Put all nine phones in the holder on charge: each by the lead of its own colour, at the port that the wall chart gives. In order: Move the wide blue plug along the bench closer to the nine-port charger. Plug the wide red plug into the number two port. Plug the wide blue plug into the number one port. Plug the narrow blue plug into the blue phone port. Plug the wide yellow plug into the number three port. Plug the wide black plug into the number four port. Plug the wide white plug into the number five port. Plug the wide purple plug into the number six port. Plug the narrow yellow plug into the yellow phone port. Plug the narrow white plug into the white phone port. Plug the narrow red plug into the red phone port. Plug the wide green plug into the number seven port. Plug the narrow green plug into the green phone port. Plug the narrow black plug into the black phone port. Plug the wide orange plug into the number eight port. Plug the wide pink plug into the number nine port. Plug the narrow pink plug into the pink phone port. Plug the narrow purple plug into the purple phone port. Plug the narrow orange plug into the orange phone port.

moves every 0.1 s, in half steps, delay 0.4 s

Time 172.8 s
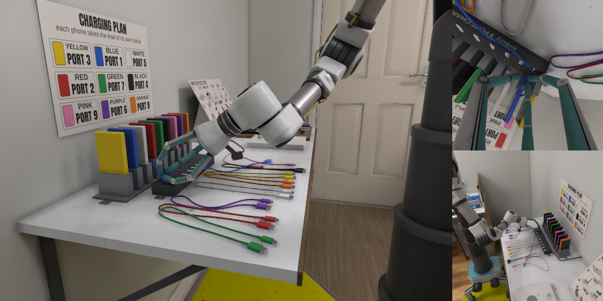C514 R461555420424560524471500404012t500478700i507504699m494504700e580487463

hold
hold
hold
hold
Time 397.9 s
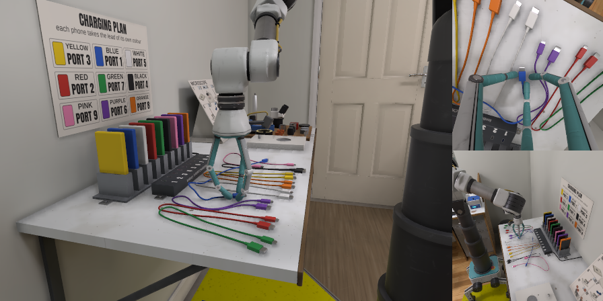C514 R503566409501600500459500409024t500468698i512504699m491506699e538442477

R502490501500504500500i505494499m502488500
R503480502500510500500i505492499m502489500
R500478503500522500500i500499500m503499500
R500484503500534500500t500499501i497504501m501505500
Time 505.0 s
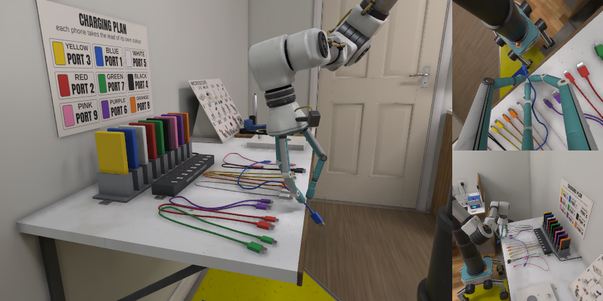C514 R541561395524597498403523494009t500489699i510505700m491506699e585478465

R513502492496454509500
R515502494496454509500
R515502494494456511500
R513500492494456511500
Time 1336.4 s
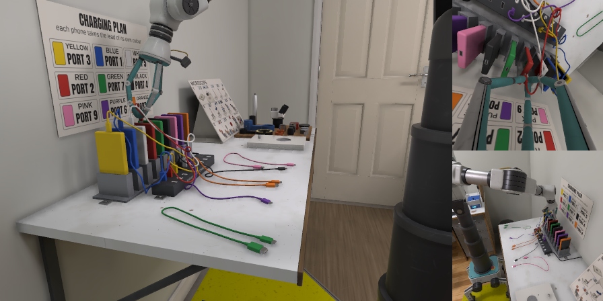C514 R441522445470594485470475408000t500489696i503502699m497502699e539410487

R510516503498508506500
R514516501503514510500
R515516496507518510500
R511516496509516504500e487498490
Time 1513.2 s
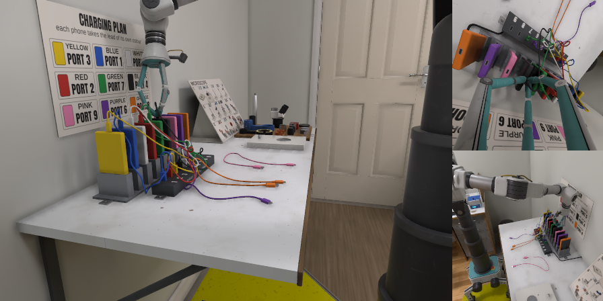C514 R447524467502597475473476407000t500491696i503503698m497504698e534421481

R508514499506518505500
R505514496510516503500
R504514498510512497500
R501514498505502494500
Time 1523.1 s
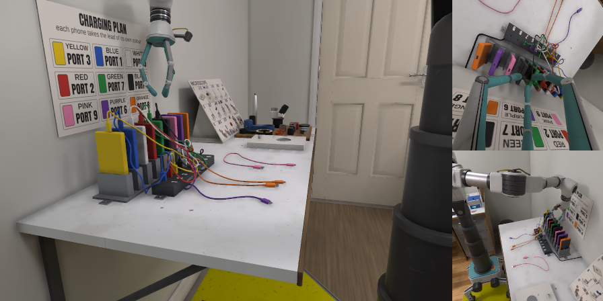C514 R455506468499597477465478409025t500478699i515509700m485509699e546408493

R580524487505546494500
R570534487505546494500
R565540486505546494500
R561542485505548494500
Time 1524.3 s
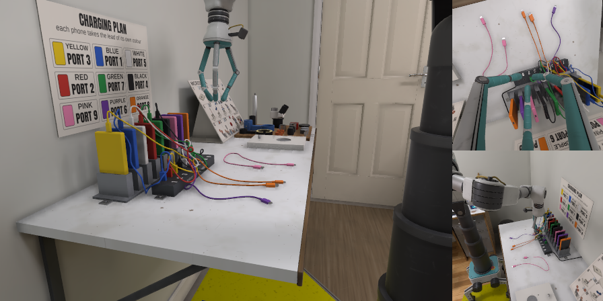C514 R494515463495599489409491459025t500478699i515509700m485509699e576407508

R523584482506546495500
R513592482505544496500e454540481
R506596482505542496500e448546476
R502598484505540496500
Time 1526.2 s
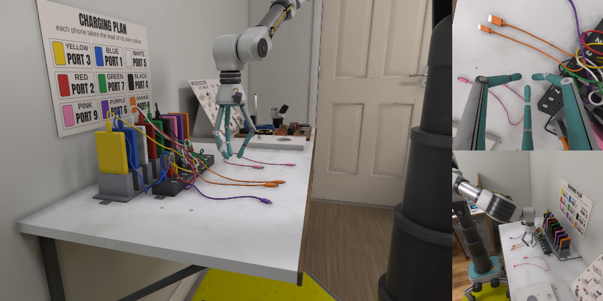C514 R502554456500600501404500529025t500478699i515509700m485509699e563428501

R555508436495488474500e452500474
R570514413492484464500
R569518411492484464500
R560524420493486470500
R550528430494488475500
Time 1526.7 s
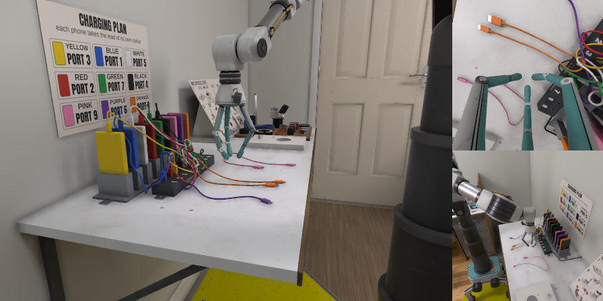C514 R505554454504600500404504527025t500478699i515509700m485509699e561428500

R544532438497490478500
R538532443496492479500
R527522460
R516512479
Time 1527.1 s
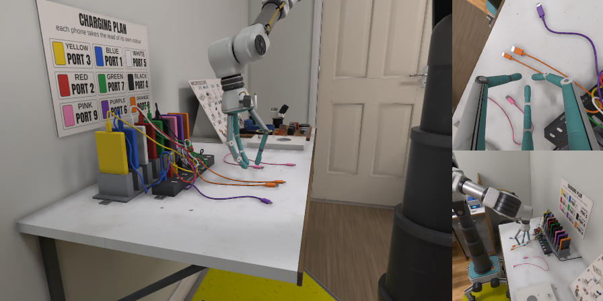C514 R517557439523597497404524518025t500478699i515509700m485509699e551431493

hold
hold
hold
Rt500504501i496498500m504498500
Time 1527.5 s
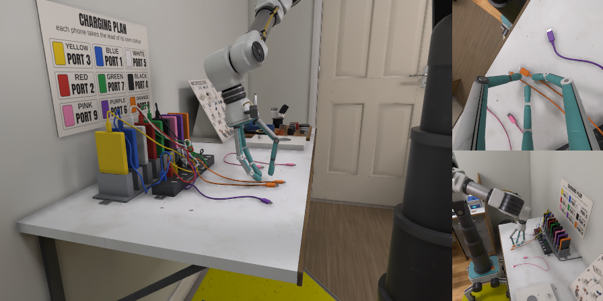C514 R523562430534594496407534513025t500478699i515509700m485509699e546436488

hold
Rt500503500
R502502501
hold
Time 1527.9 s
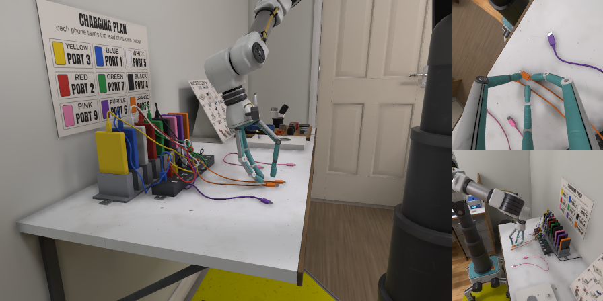C514 R523562429534594496407534513020t500481700i513508700m487508699e546436488

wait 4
R503508500500496500500
R504514498500492500500
R504520498500488500500
R504520498500488500500e482508481
R504516498
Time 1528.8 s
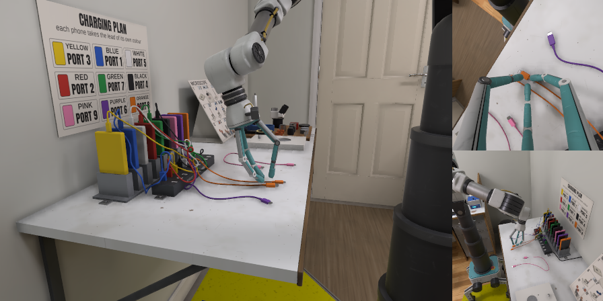C514 R523562429534594496407534513016t500482699i511507700m489507699e546436488

R504508501500496500500
R504504501
hold
hold
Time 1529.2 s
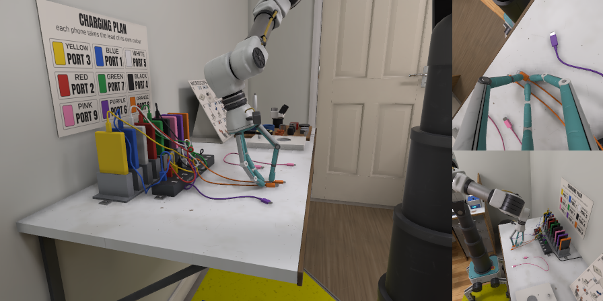C514 R524565429534594498406534506016t500482699i511507700m489507699e544437485

Ri501500500
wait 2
Ri502501500
hold
Ri501501500
Ri499500500
Ri498500501
hold
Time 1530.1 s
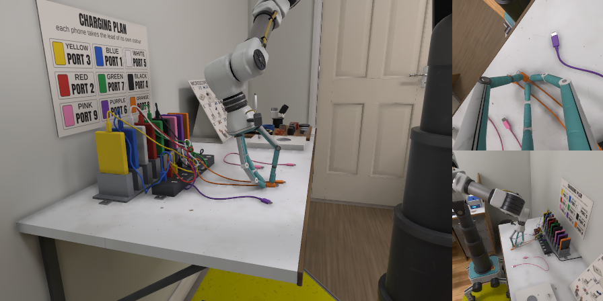C514 R524565429534594498406534506016t500482699i512506699m489507699e544437485

Ri496498500m502499500
Ri495498500
hold
Ri500500499
Ri502501500
Ri503501500
hold
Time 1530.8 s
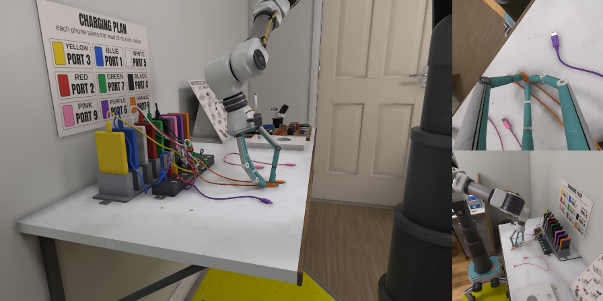C514 R524565429534594498406534506012t500482699i507504700m490506699e544437485

hold
hold
hold
R506502502
R509502502
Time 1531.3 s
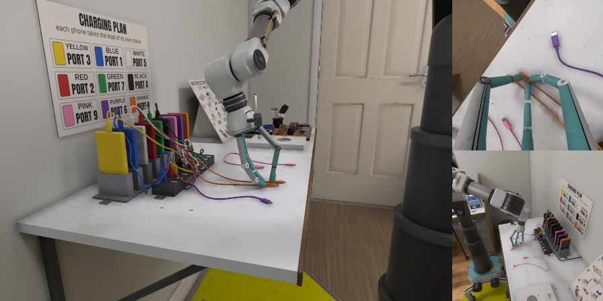C514 R524565429534594498406534506013t500482699i509505700m490505699e544437485

R518502499500510500500
R527502498500520500500
R532502494500524500500
R531502488500520500500
R529502484499516502500
R529502484499514502500
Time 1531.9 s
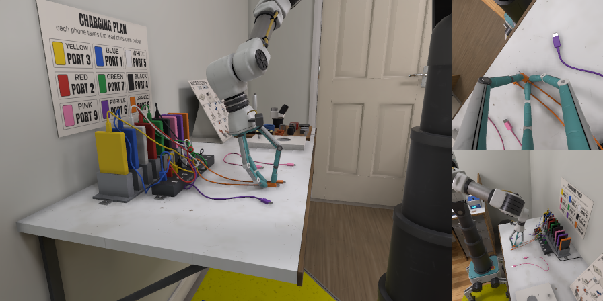C514 R527565428534594496407535513013t500482699i509505699m490506699e546438487

R532502484500512500500i500501500
R532502487500510500500m500499500
R532502487i501500500
R532502487500506500500i500499500m500498501e506504502
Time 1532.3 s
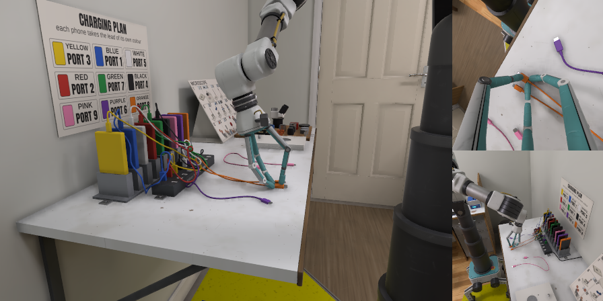C514 R531565426533594493408534522013t500482699i509505699m491506699e550439489

R532502484e502500501
R531502486500504500500
R531502488m501500500
R534502488m500501499
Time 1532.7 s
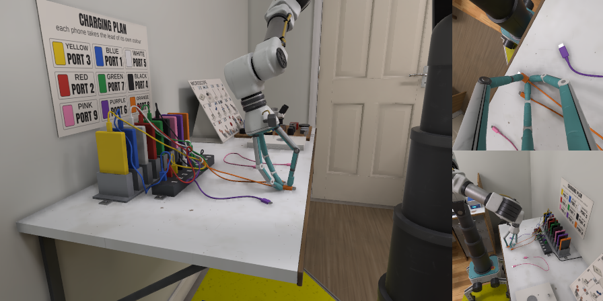C514 R536565423533594491409534525013t500482699i510506699m490505700e552440490

R534502491m500502498
R536502489m499502498
R534502491
R533502492m499500500
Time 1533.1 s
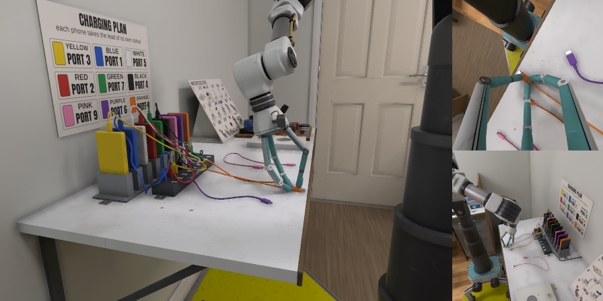C514 R541565421533594491410534527013t500482699i509505699m491505700e553440491

R522502494m500498502
Ri501500500m503495501
R506502499m503494501
Rm503495501
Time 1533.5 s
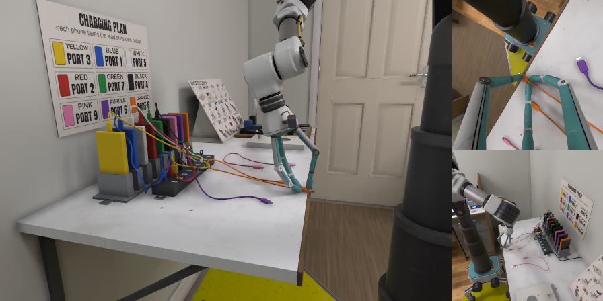C514 R546565419533594491410534527014t500482699i509506699m490507698e555442492

Rm500498501
Ri499500500m498502500
Rm496505499
Rm497506499
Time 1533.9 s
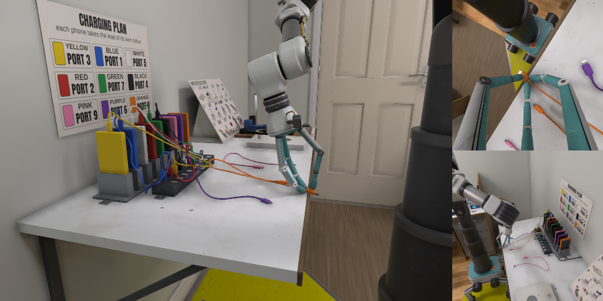C514 R548565418533594491410534527012t500482699i510506699m493502700e556442492

R498502499499502502500
R495502496501502506500i500499500m500500499
R498502496505500516500i499498500m501498500e518512506
R502502497508500526500i499497500m502496500e539526512
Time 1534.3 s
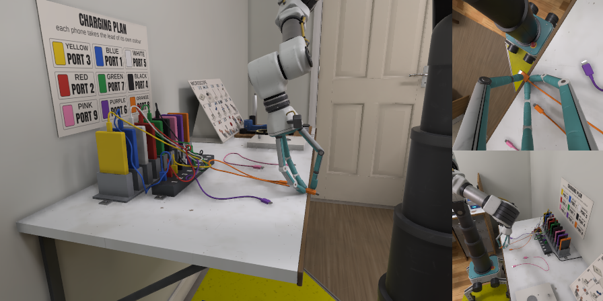C514 R548565418533594491410534527015t500482699i510506700m490507699e556442492

R505502496508500523500m501498500
Ri500499500m501499500
R500502500501500506500i500501500m501500501
Rt500501501i501503500
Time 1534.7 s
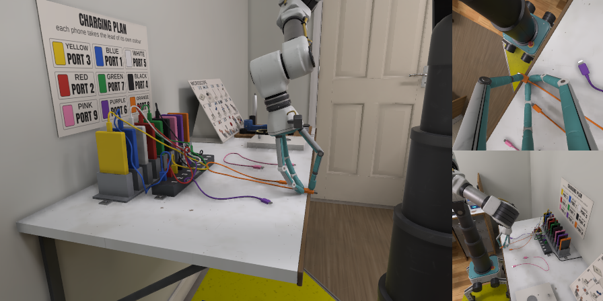C514 R546565418526596493408527528013t500482699i509504700m490506699e559444493

Rt500502501i501502500
Rt500504500m500500499
Rt500505499
Rt500505498i506503500m493504500
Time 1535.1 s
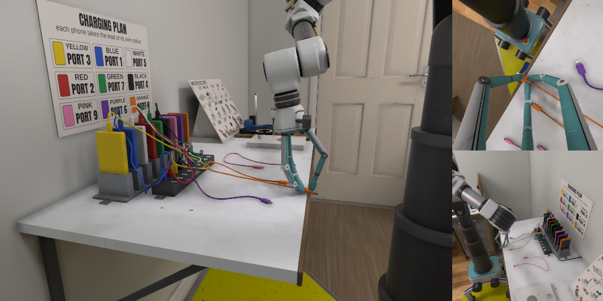C514 R546565418520598495406521528013t500481700i509505700m491505700e562446494

Rt500505498
Rt500504498i504502500m496502501
R500506503t500501498
Rt500498500
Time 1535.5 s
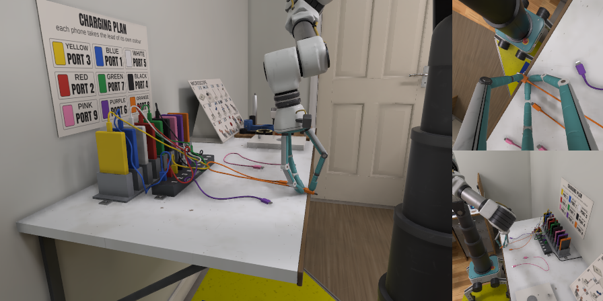C514 R546565418521598494406521528018t500484699i513507700m487508700e562446494

Rt500494502
Rt500496502m501502500
Rt500499501
Rm501503501
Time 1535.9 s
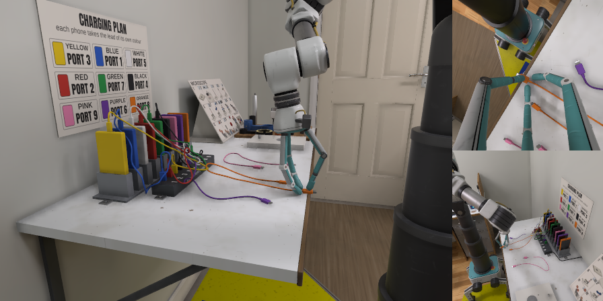C514 R546565418520598495406521528020t500485697i515509700m485508700e562446494

Ri500501500
Rm500504501
hold
hold
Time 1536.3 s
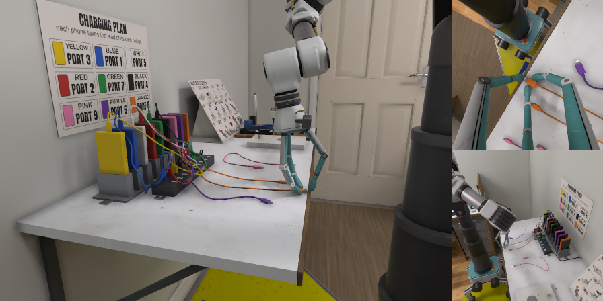C514 R546565418520598495406521528022t500482699i515509700m486508700e562446494

R500496503498496496500m499504501
R496488502497490490500
R485486504497486488500i500499500m498503501
R474488505496484485500m499498499
R465494506496482485500m500497499
R462496507496482485500
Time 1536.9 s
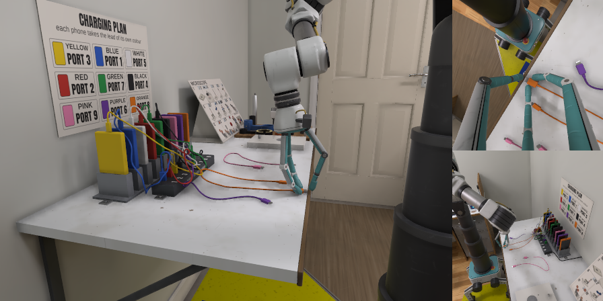C514 R546564418522597494406523526024t500482699i515509700m485512701e561445494

R473498502498488489500m500499499
R486500502
R499502502500498497500
R503502502
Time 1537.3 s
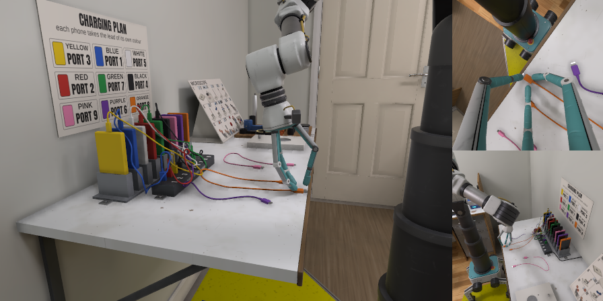C514 R541562419531595495406532516023t500482699i515508700m484510700e553442491

hold
Ri496498500m504497500
hold
Rm503498500
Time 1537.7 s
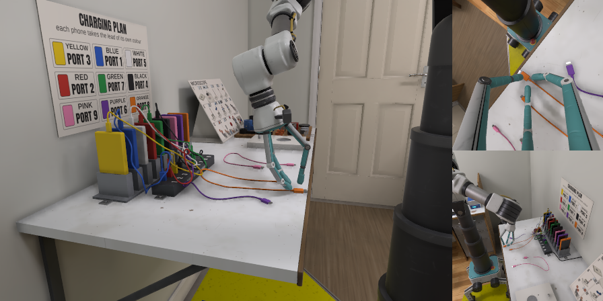C514 R540562419534594496407534513023t500482699i515508700m485509699e551441489

hold
hold
hold
hold
hold
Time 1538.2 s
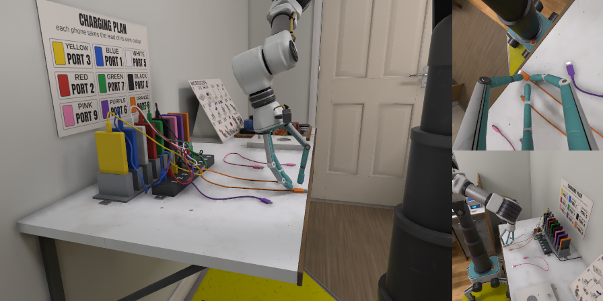C514 R540562419534594496407534513017t500482699i511506700m488507699e551441489

hold
hold
R503508502500502500500
R503514502500504500500
R502518504500506500500
R500518503500506500500
hold
R502508501
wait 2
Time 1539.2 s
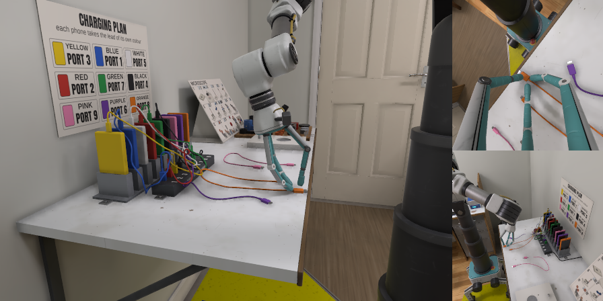C514 R540564419534594495408535516017t500482699i511506700m488507699e551443489

hold
Ri497498500m502499500
Ri495498500
Ri496498500
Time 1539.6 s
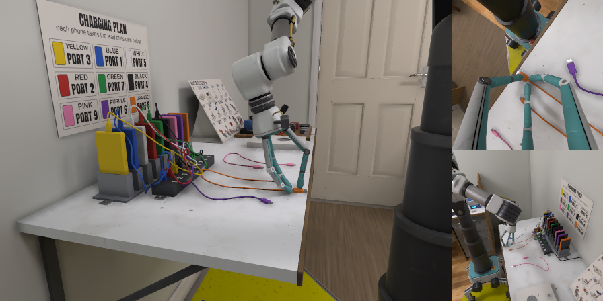C514 R539565419534594494408535517016t500482699i511506700m488507699e552443489

Ri500501500
Ri502501500
hold
hold
hold
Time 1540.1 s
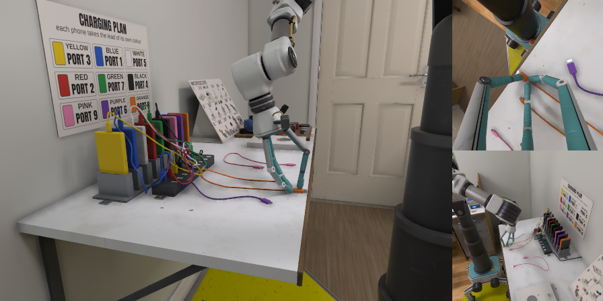C514 R539565419534594494408535517013t500482699i509505700m490506699e552443489

hold
R506502499
R510502500499502502500
R516502499500506500500
R523502500500510500500
R525502496500512500500i501500500
R526502495
R526500495500506500500i502500500
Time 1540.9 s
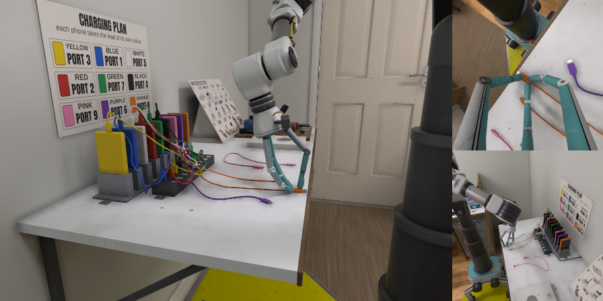C514 R540565419534594494408534518013t500482699i509505700m490506699e553443489

R525502496500504500500i501500500
hold
R511502498i499500500
hold
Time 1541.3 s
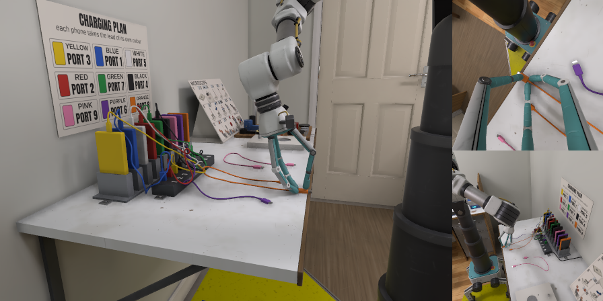C514 R544565418534594492409535522014t500482699i510506700m490506699e555444491

Rm501499501
hold
R503502502500500503500
R506502502503502510500m501499500
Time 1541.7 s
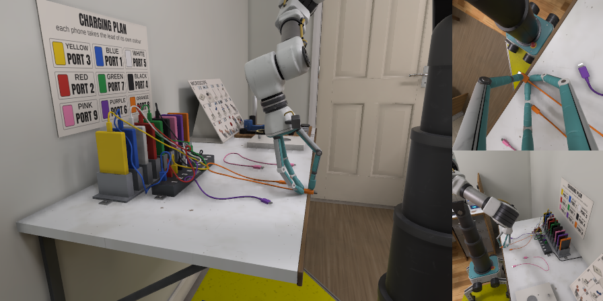C514 R546565418534594492409535524014t500482699i510506700m490506699e556445491

R509502502506504519500m501499499
R510502500506504525500m500499498
R510502500507502528500m499500498e529508512
R507502498m498501499
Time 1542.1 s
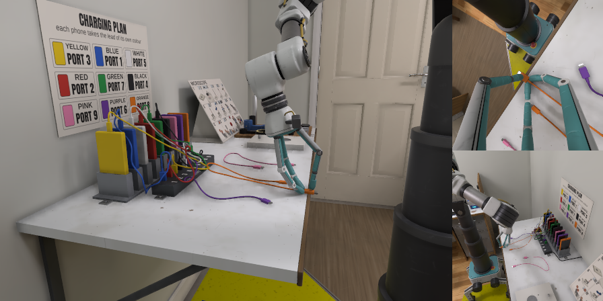C514 R546565418533594492409534524013t500482699i510506700m491505700e557445492

R504502498502500511500t500501500m499501501
R500502500t500502500
Rt500503500
Rt500504499
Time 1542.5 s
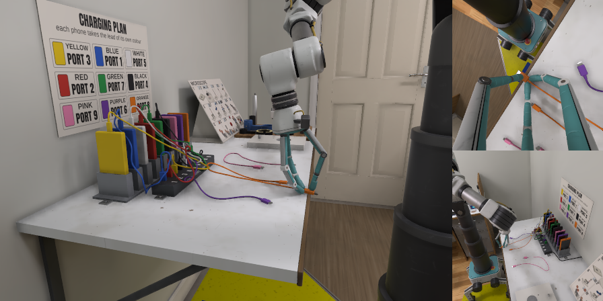C514 R547565418520598495406520527013t500482700i510506700m491505698e562446494

Rt500505499
hold
hold
Rt500504499i506503500m494503500
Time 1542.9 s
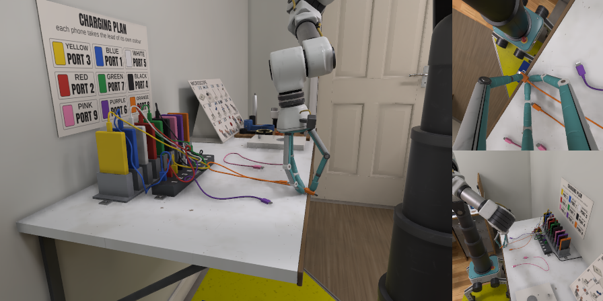C514 R547565417517598496405518527014t500482700i510506700m490505699e563446494

hold
hold
Rt500502499m499501500
Rt500501499
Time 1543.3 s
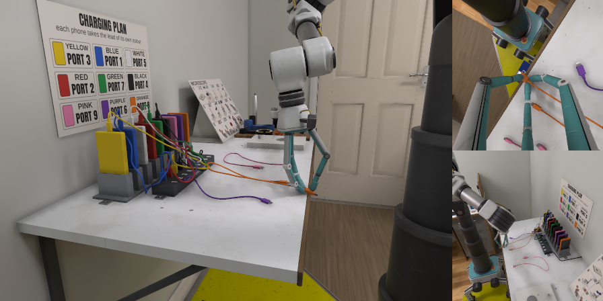C514 R547565417517598496405518527015t500483699i511507700m489506699e563446494

Rt500499500
Rt500498501
Rt500498502
Rt500498502
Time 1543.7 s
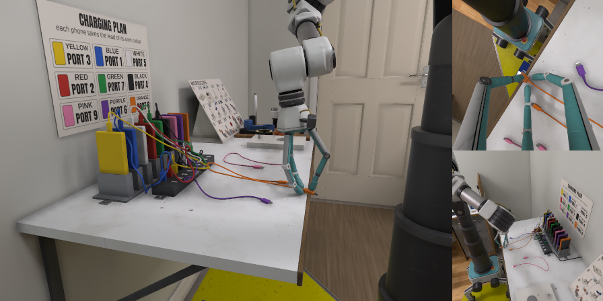C514 R547565417517598496405518527021t500484698i515509700m485509699e563446494

Rt500500502
Rt500502501
Rt500504499
Rt500504497
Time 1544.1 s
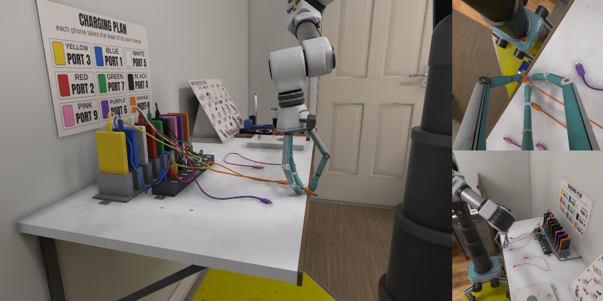C514 R547565417517598496405518527023t500481701i515509700m485509699e563446494

Rt500502498
Rt500502498
Rt500502498
Rt500502499
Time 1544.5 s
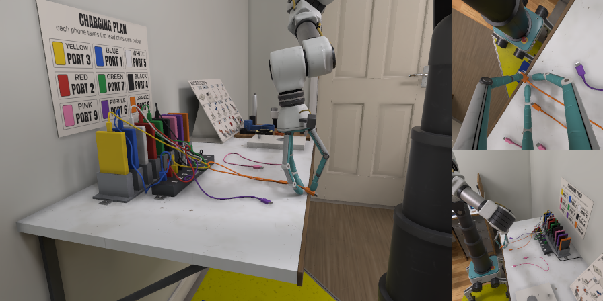C514 R547565417517598496405518527022t500482700i515509700m485509699e563446494

hold
Rt500500502
R502504501500502497500t500502502
R500504503500504497500t500503502
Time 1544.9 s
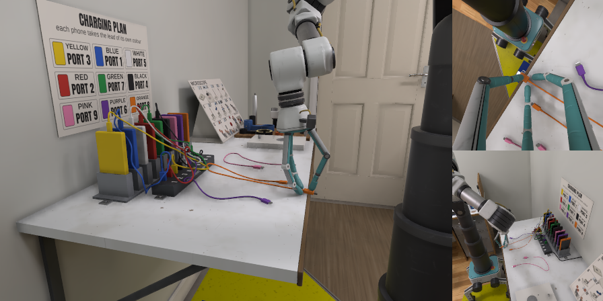C514 R547565418517598496405518527022t500483698i515509700m485509699e563446494

R503506502500504500500t500502501
R506506502501502508500
R510506500504500515500t500502499
R511506498506500519500t500502498e532524504
